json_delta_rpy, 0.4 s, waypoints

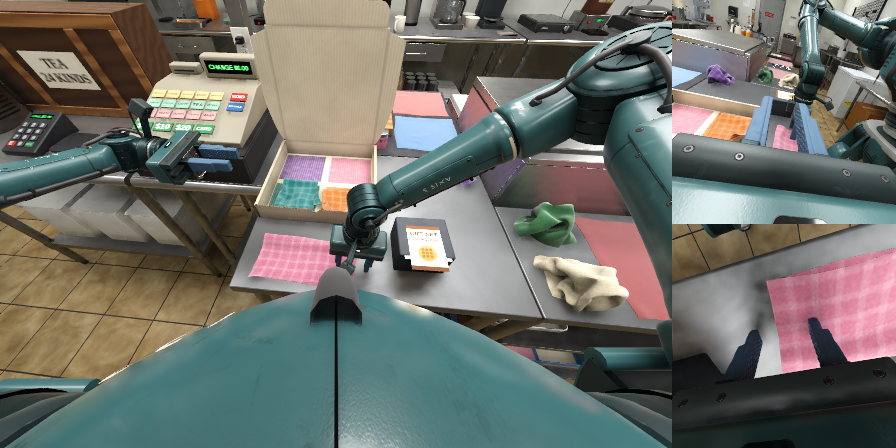R 358 -40 14, 1 5 -100, 12 99 5, 56. L 467 207 234, -10 -100 0, -100 10 0, 28. Base. Head 0 52. Camera 104 0 497, 62 0 -79, 0 -100 0

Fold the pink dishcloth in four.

{"right": {"position": {"x": 0.5, "y": 3.1, "z": -2.2}, "rotation": {"roll": 1.1, "pitch": 0.0, "yaw": 0.0}, "grip": 0.42}, "left": {"position": {"x": 0.1, "y": 0.0, "z": -0.2}}, "base": {"forward": -0.2, "left": 0.0, "turn_left": 0.0}, "head": {"pan": -0.2, "tilt": -0.1}}
